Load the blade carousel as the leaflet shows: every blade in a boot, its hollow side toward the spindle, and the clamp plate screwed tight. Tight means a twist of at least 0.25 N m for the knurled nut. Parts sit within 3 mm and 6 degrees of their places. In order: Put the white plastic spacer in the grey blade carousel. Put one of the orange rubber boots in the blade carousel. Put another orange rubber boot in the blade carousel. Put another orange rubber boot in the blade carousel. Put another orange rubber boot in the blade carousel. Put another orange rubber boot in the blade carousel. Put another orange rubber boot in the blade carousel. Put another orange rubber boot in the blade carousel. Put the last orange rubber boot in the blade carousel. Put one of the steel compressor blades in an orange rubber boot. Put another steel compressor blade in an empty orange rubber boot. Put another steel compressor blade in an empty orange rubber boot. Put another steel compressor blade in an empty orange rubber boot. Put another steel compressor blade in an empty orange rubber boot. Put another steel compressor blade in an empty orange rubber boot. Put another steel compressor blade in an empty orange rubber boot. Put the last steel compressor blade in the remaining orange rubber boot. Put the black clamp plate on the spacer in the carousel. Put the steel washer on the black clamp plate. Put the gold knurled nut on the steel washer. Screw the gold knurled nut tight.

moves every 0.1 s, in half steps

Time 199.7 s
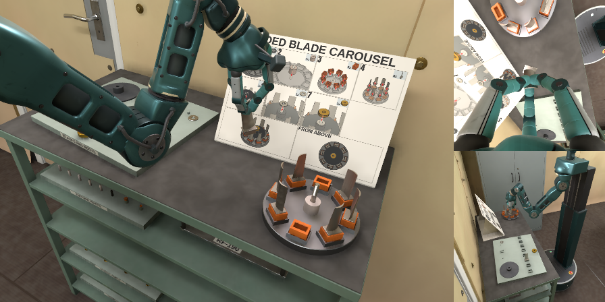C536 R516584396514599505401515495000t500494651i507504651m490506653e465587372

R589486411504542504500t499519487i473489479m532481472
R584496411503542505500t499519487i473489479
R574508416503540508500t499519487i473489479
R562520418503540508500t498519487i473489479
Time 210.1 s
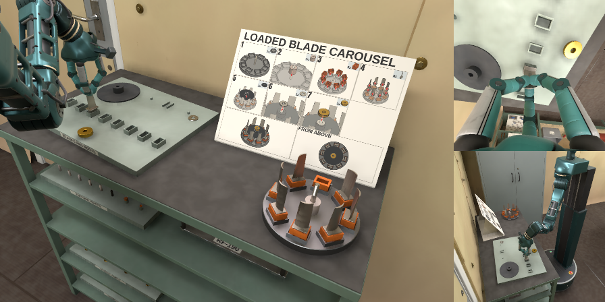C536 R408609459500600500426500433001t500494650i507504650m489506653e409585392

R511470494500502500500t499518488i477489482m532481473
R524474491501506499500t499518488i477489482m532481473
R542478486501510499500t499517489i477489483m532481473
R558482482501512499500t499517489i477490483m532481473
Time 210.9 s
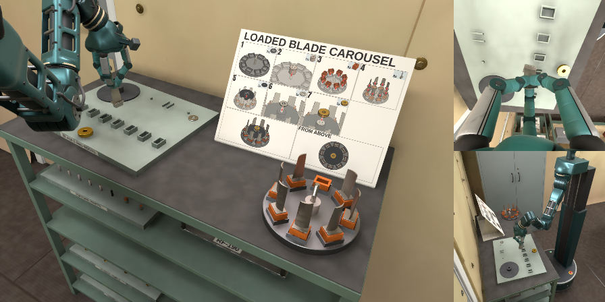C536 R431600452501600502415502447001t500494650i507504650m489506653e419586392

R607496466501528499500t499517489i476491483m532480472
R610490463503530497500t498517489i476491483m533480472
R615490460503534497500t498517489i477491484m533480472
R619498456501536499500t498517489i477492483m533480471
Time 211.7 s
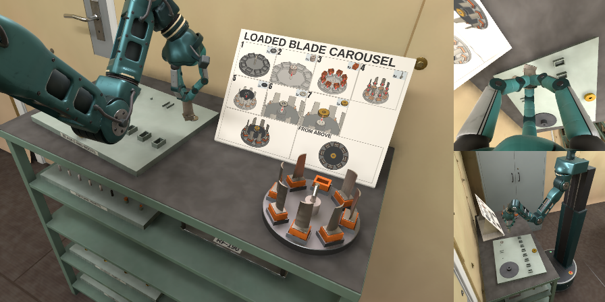C536 R478599435504600504400504492001t500494650i507504650m489506653e443587387

R616496450501542501500t498517489i477493484m533480470
R616496448500542500500t498516489i477493484m533480470
R614498446500542500500t498516490i477493485m533480470
R613500448501540501500t498516490i477494485m533479470
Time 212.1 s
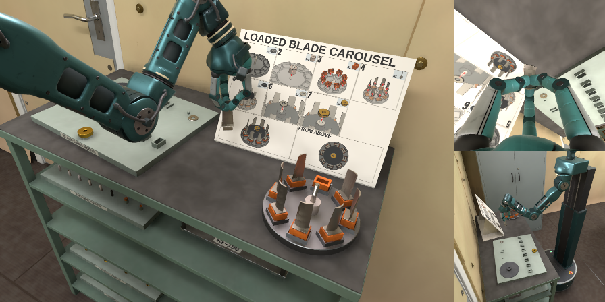C536 R503598424503600503403502524001t500494650i507504650m489506653e458583385

R610500448501536499500t498516490i477494485m533479470
R607498448501534499500t498516490i477494486m533479470
R603498447500532500500t498516490i478494486m533479470
R598498443500528500500t498516490i478495486m534479469
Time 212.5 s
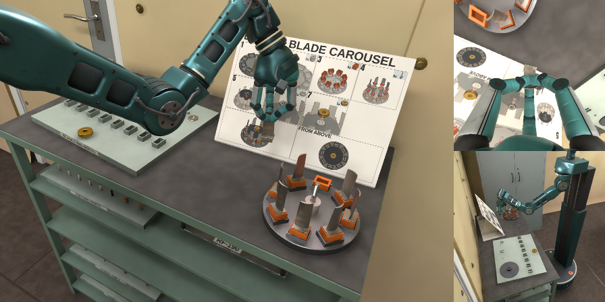C536 R530598411503600503414501552001t500494650i507504650m489506653e472576381

R590502443499524499500t498516490i478495486m534479469
R582506447499520499500t498516490i478495486m534479469
R569506449499516499500t498516490i478495486m534479469
R556506448499512499500t498515490i478495486m534479468
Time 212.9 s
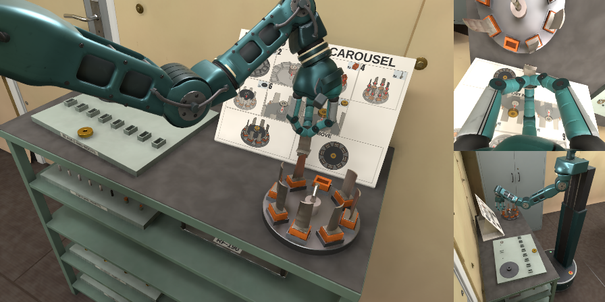C536 R548600400503600501424501564001t500494650i507504650m489506653e482568377

R542508449499510499500t498515491i478496487m534479469
R530510451499508499500t497515491i478496487m534479469
R517510459t497515491i478496487m534479468
R509508465499502499500t497515490i478496487m534479468
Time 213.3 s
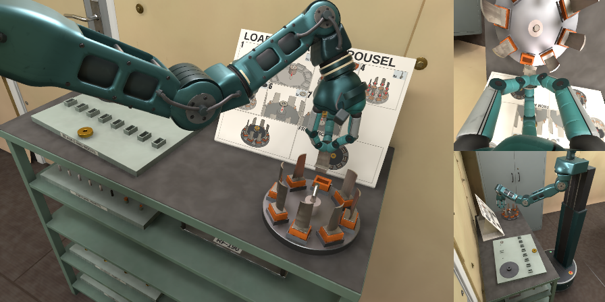C536 R555601390503600500427502569001t500494650i507504650m489506653e486567372

R503504479t497515491i479497488m534479468
Rt497515491i479497488m534479468
Rt497515491i479497488m534479468
R500500500t497515491i479497488m534478468
Rt497515491i479498488m534478467
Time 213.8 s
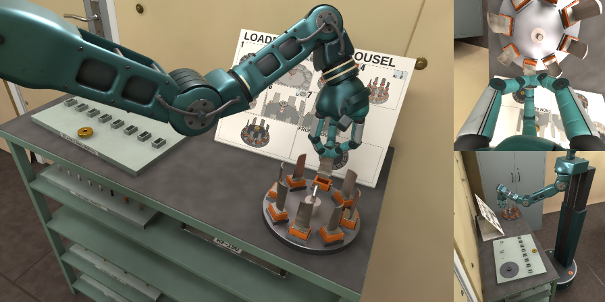C536 R556602387504600500428503569001t500494650i507504650m490506653e486568370

R500504500503498500500t497515491i479498488m534478467
R500508500506496500500t497515491i479498488m534478467
R500510497508496499500t497514491i479498489m534478467
R503510497510496498500t497514491i479499489m534478467
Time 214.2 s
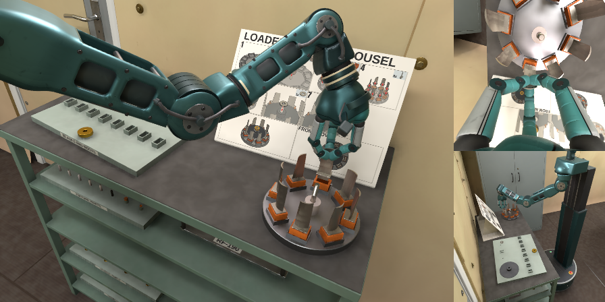C536 R556604387504600504426500568001t500494650i507504650m490506653e486570369

R503510497508496499500t497514492i479499489m535478467
R501510499t497514491i480499489m535478466
R500510500t497514491i480499489m535478466
R500512500t497514491i479500489m535478466
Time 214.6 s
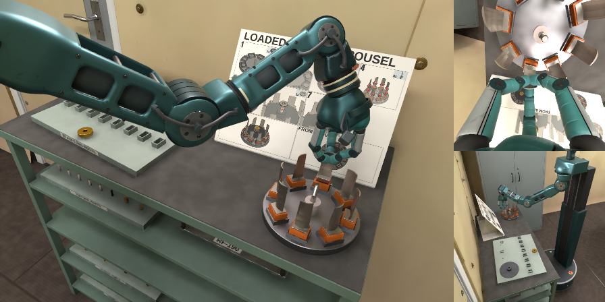C536 R556606386504600507425498566001t500494650i507504650m490506653e485572367

R500512500t497514491i479500489m535478466
R500510500t497514492i479500489m535478466
R500510500t497514492i479500490m535478466
R500510500t497514492i479501490m535478466
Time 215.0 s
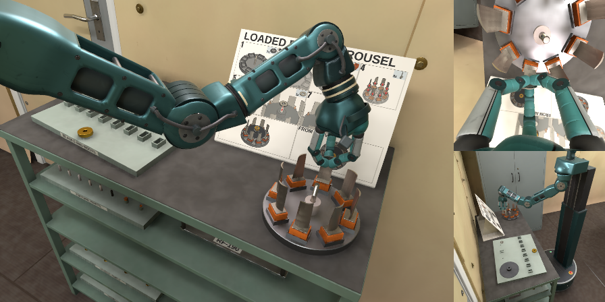C536 R557608386504600507425498566001t500494650i507504650m490506653e485572367

Rt497514492i479501490m535478466
Rt497514491i479501489m535478465
Rt497514491i479501489m535477465
Rt497514491i479501489m535477465
Rt498508496i489499495m522486484
Rt500501500i499500500m502498499
R499504499t500499500i501500500m499500500
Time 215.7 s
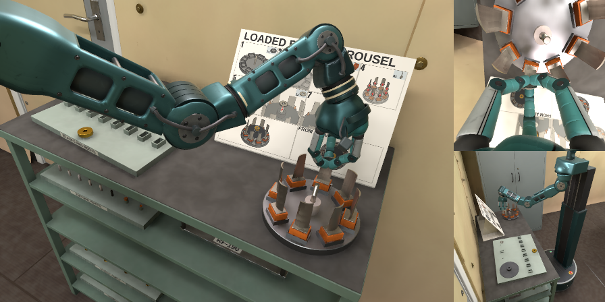C536 R557609386504600508425498566002t500493650i507504650m489506653e485572367

Rt500498500i502501500m499500500
R499502499t500498500i502501500m500500499
R500496500t500497500i502501500m499500499
R500488500t500489501i508505501m494503499
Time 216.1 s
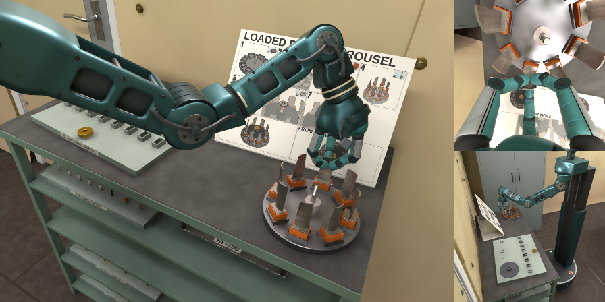C536 R557609386504600507425498566007t500491651i509505650m486508653e485572366

R499480499t500481501i514508502m488507499
R496470496500496500500t500480502i517510502m486508500
R490462494500490500500t500487501i512507501m490506500
R480460498497486500500
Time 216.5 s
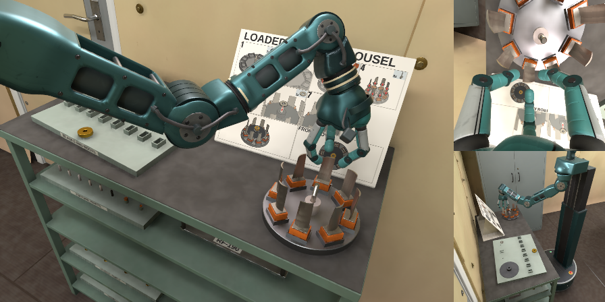C536 R555603385504600508423498564042t500470652i525514652m474515652e485572366

R466464508496480502500
R455470521496476502500
R440476535497472500500
R429482547497470500500
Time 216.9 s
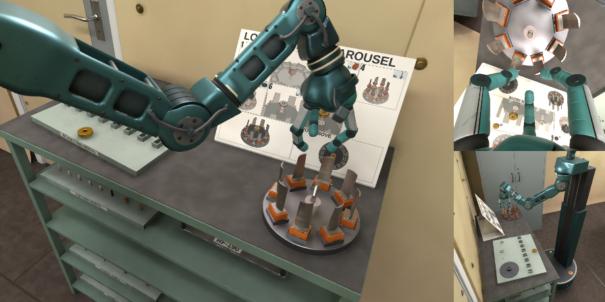C536 R548597388503600505415499552046t500469652i527515652m473516652e481575369

R420488560496468502500
R412492569496464502500
R405496574496462502500
R400502577496460502500
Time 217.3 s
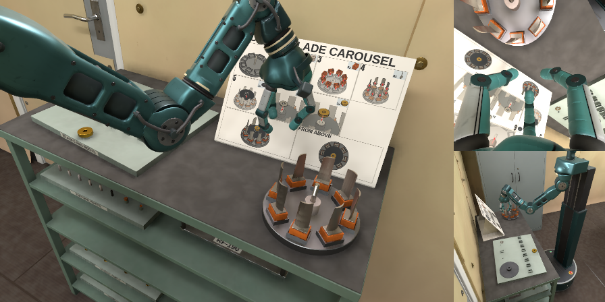C536 R527594403501600503403501525046t500469652i527515652m473516652e471581375

R397504580497458500500
R397508580499458501500
R396514582499458501500
R397516583499456501500
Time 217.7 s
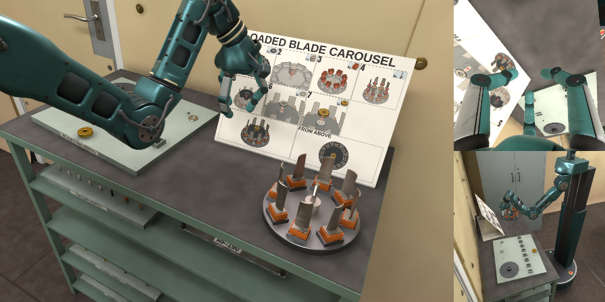C536 R508596418501600501400501498046t500469652i527515652m473516652e458585382

R400514583499454501500
R400514583499456501500
R399516581500456503500
R400520580500456503500
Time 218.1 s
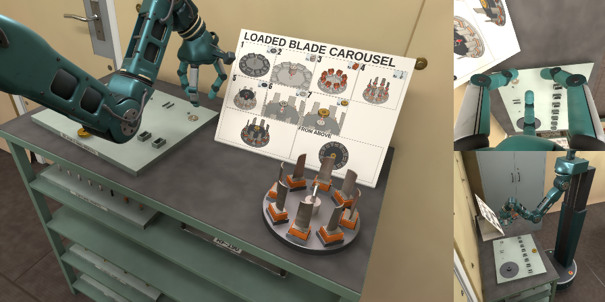C536 R486599436501600500406500465046t500469652i527515652m473516652e446586387

R400522580501456501500
R402522581501458501500
R400520583501460501500
R397520583501460501500
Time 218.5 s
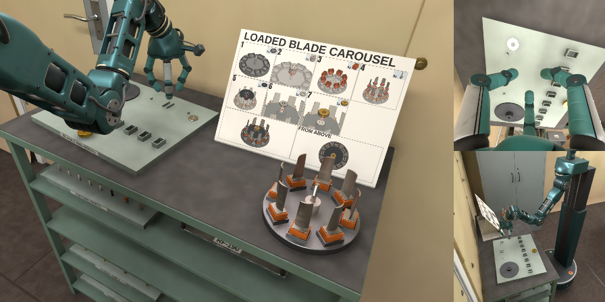C536 R464604453500600499422499437046t500469652i527515652m473516652e436585392

R397522583501462501500
R399522581501464501500
R403520580503468500500
R408520577503470500500
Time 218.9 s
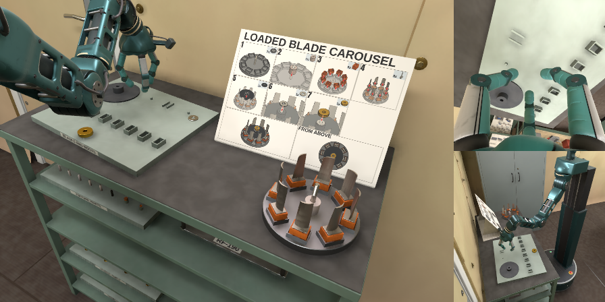C536 R439609473500600499446499416046t500469652i527515652m473516652e426580399

R414520576503472500500
R422518573501476501500
R432516565503480503500
R447514554504484501500
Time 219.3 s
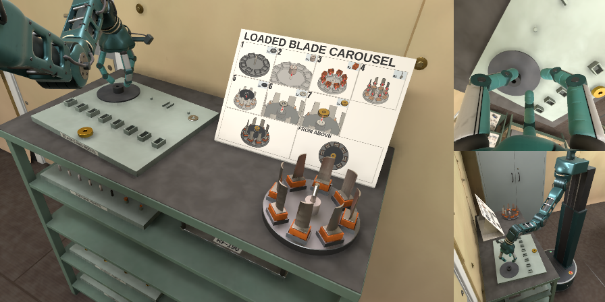C536 R421613488500600499462499407046t500469652i527515652m473516652e419569408

R460510542503488500500
R473506527503492500500
R490502515
hold
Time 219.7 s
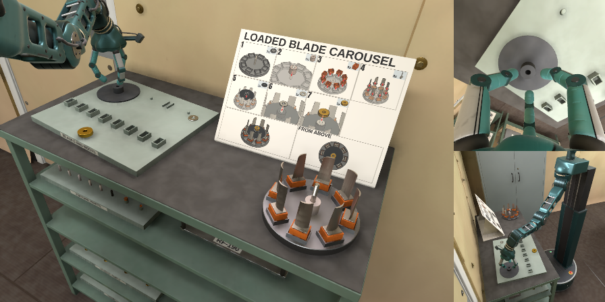C536 R415615494500600500469500405046t500469652i527515652m473516652e416562412

hold
hold
hold
R503510500
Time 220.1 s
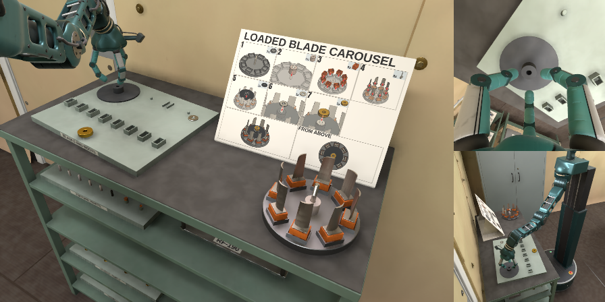C536 R415615494500600500468500405046t500469652i527515652m473516652e416562412

R504520501
R504528501
R503530503
R501528501
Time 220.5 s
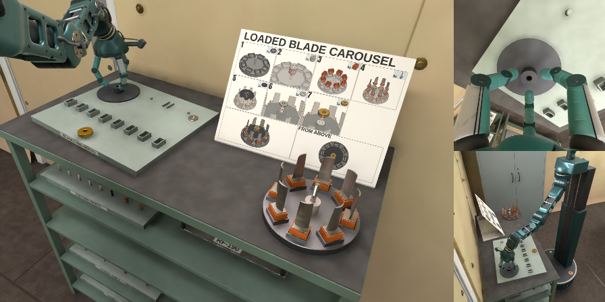C536 R416620495500600500468500405046t500469652i527515652m473516652e416561412

R500520500
R499510499
R499504499
hold
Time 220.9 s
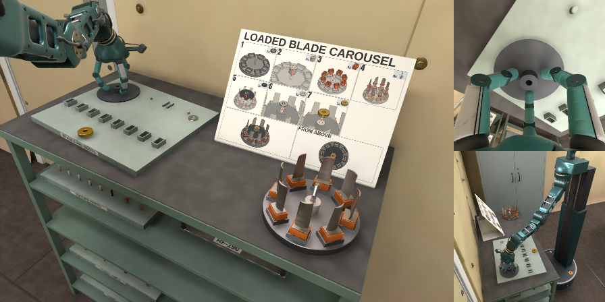C536 R416623495500600500468500405046t500469652i527515652m473516652e416562412

hold
Rt500505500i497498500m504498500
hold
Rt500505500i497498500m504498500
Rt500505500i497498500m504498500
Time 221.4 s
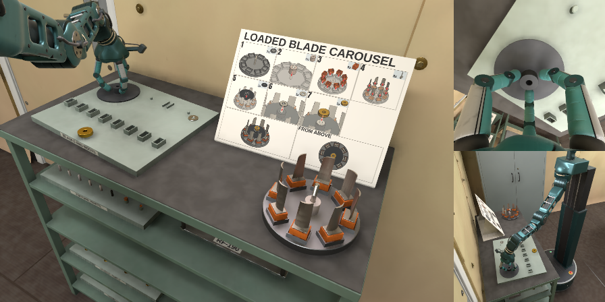C536 R416623495500600500468500405038t500474652i524514652m476514652e416562412

Rt500505500i497498500m504498500
Rt500505500i497498500m504498500
Rt500499500i497498500m504498500
Rt500499500i497498501m504498500
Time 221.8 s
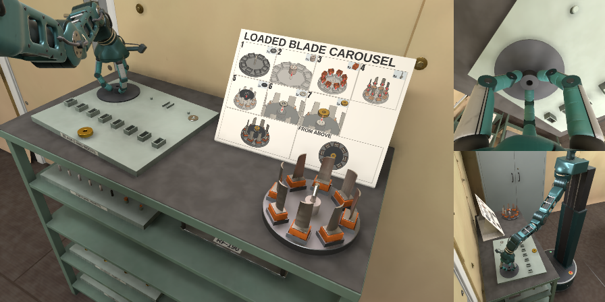C536 R416623495500600500468500405031t500476653i521512652m479512653e416562412

R500498500i497498501m500500499
R501494501t500501500i499500500m501499500
R503488500t500510497i490494495m511494495
R503480500t500516493i483490490m519489490
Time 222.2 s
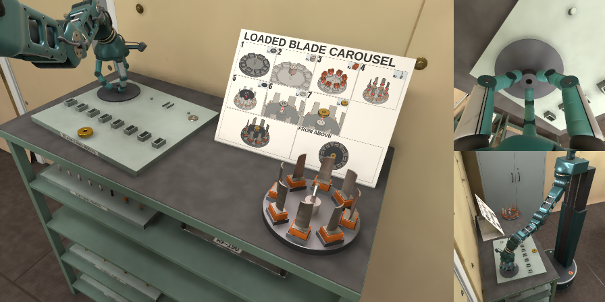C536 R416622495500600500468500405028t500477653i519511652m481511652e416562412

R509476492500502500500t500514494i484491491m517490491
R524472481500504500500t500516493i482490490m519489490
R538470467500506500500t500518491i479488488m522487487
R548466452499510501500t500519490i478487487m523487486
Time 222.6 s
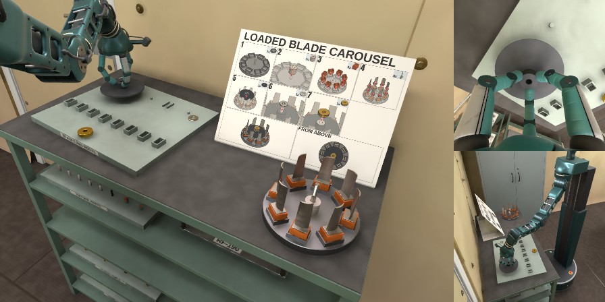C536 R420616491500600501466501406026t500478652i518511652m482511652e418568409

R557468438497514500500t500522489i475486485m526485484
R567470431499516499500t500524487i473484482m529484481
R573472426499518499500t500525487i472484481m530483480
R577470422499520501500
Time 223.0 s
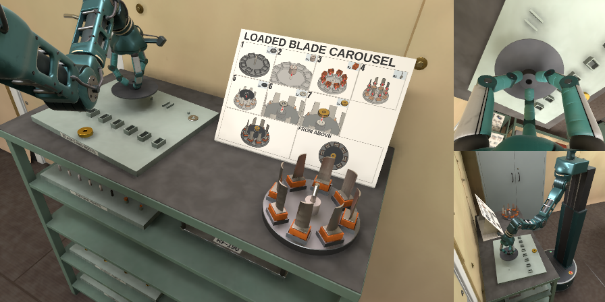C536 R436609475500600501453501412026t500478652i518510652m482510652e425579400

R583470418499522501500
R588470415499524499500
R592470414499524499500
R595468413497526500500
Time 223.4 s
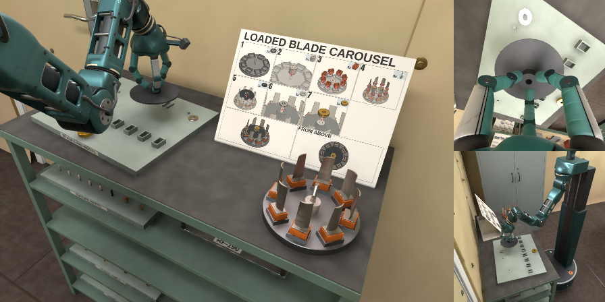C536 R453603459500600501441501420025t500478652i518510651m482510652e433586392

R597472415497528500500
R598478413497528500500
R600480414497530500500
R600480417499530499500
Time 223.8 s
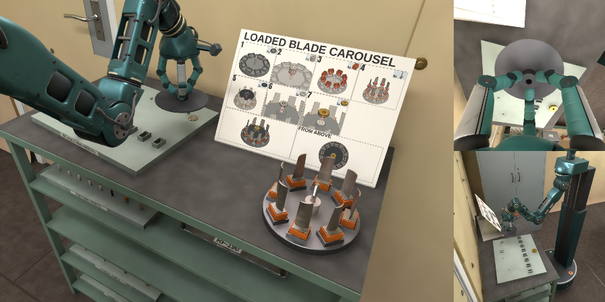C536 R476598438499600501423500436025t500478652i518510651m482510652e443588386

R597480417499530499500
R595480413499530499500
R594480409499530499500
R593482406500528500500
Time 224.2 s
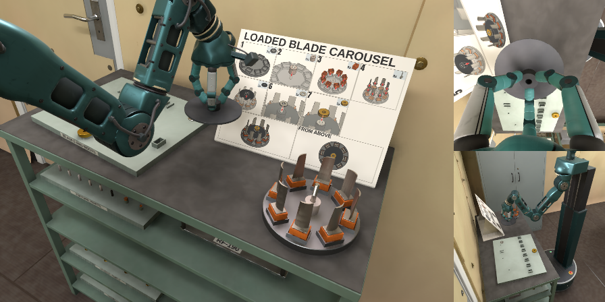C536 R497594419500600501411500455025t500478652i518510651m482510652e454588380

R592484408500528500500
R592486411497528500500
R595488413497526500500
R597490417499524499500
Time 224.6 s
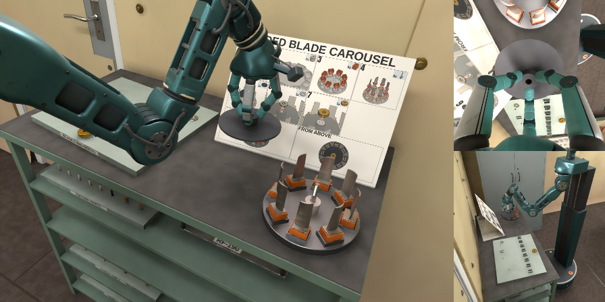C536 R517591400499600500404499473025t500478652i518510651m482510651e467586372

R594496420500522497500t500525486i473484482
R589500421501522499500
R580506424500520500500
R575510430499518499500
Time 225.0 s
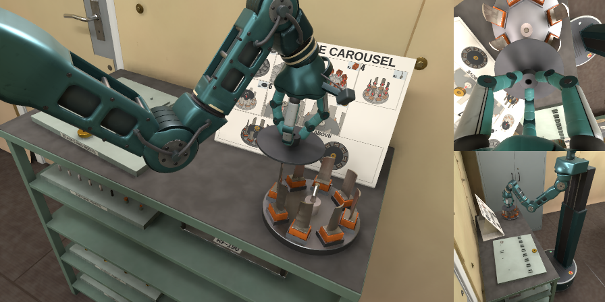C536 R536592383499600501401499489025t500477652i518510651m482510651e477582363

R564514439499514499500t500526486i474483482
R552516447500512497500i474483482
R538522457500508497500i474483483
R526526464499506499500i474483483
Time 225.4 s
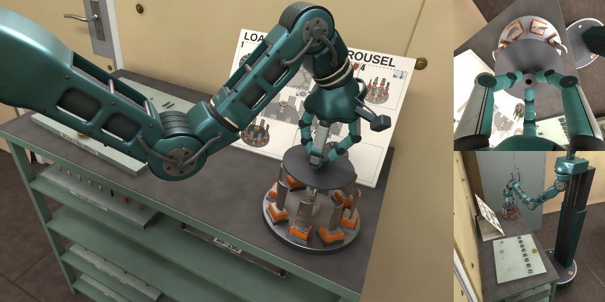C536 R547596373500600501400500496025t500478652i518510651m482510651e481581357

R516520476i474483483
R506510490i474483483
Ri474483483
Ri474483483
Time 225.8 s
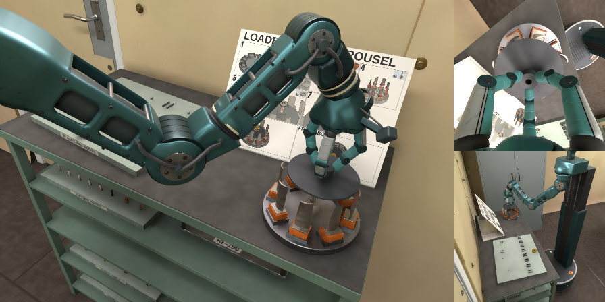C536 R548598370500600500400500497025t500478652i518510651m482510651e481581355

R497498500i475483483
Ri475483483
Ri475483483
R499500501i475483483
R496504502i475483483
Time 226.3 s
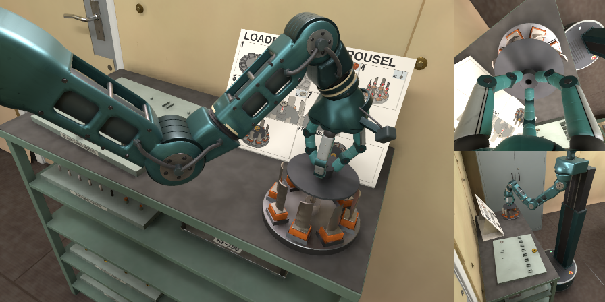C536 R548598370500600500400500497025t500478652i518510651m482510651e481582355

R493508502i475483483
R495510503i475483483
R499510501i475483483
R499512499i475483483
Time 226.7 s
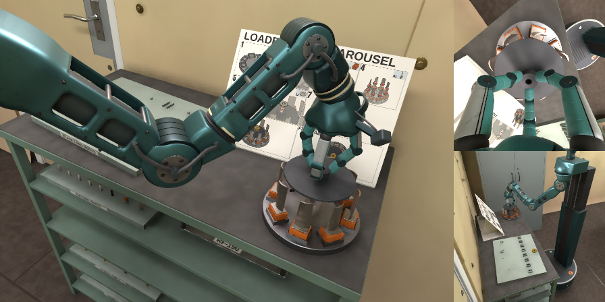C536 R547601371500600500400500497025t500478652i518510651m482510651e479583355

R499512499i475483483
R499510501i475483483
R499510501i475482484
R500510500i475482484
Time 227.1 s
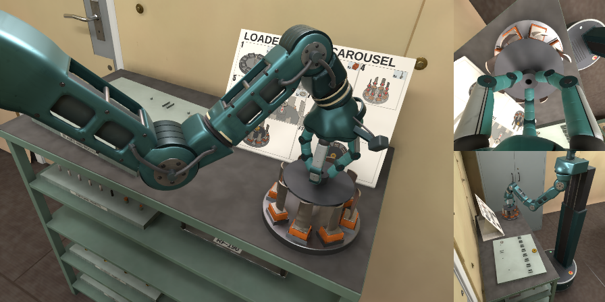C536 R547603371500600500400500497025t500478652i518510651m482510651e478584354

R499510499i476482483
R499510499i475482483m529483479
R500510500i476482483
R499508501i476482483
